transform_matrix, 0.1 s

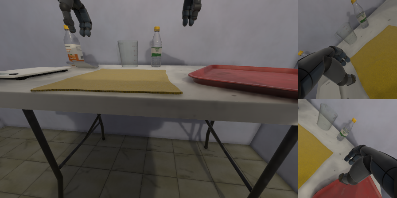R 669 -76 173, 0 -1 -100, 100 3 0, 40, tips 17 15 106, 26 70 106, 7 70 106. L 649 269 146, -1 0 -100, -100 -3 1, 40, tips 17 -15 106, 26 -70 106, 7 -70 106. Head 6 24. Camera 298 10 75, 91 9 -41, 10 -99 0
right matrix: -0.035 0.999 -0.004 0.669 0.999 0.035 -0.007 -0.076 -0.006 -0.005 -1.000 0.173; gripper: 0.040; thumb: 0.017 0.015 0.106; index: 0.026 0.070 0.106; middle: 0.007 0.070 0.106
left matrix: 0.025 -1.000 -0.012 0.649 -1.000 -0.025 -0.001 0.269 0.000 0.012 -1.000 0.146; gripper: 0.040; thumb: 0.017 -0.015 0.106; index: 0.026 -0.070 0.106; middle: 0.007 -0.070 0.106
head: 0.103 0.418

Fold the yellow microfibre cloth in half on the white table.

right matrix: -0.042 0.999 -0.006 0.705 0.999 0.042 0.001 -0.047 0.002 -0.005 -1.000 0.149; gripper: 0.043; thumb: 0.017 0.010 0.106; index: 0.026 0.070 0.107; middle: 0.007 0.070 0.107
left matrix: 0.040 -0.999 -0.005 0.686 -0.999 -0.040 0.000 0.270 0.000 0.005 -1.000 0.132; gripper: 0.043; thumb: 0.017 -0.010 0.106; index: 0.026 -0.070 0.107; middle: 0.007 -0.070 0.107
